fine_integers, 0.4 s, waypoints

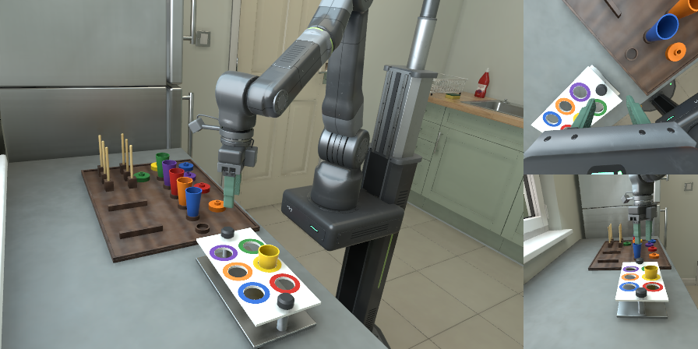R 482 127 150, 0 1 -100, -62 -78 0, 56. Base. Camera 836 800 523, -49 -78 -39, -86 50 9
48249,12747,14953,-29632,10285,30,5562,0,0,0

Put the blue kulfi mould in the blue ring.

50415,-3719,13753,-29680,10303,-28,5562,4,-12,2
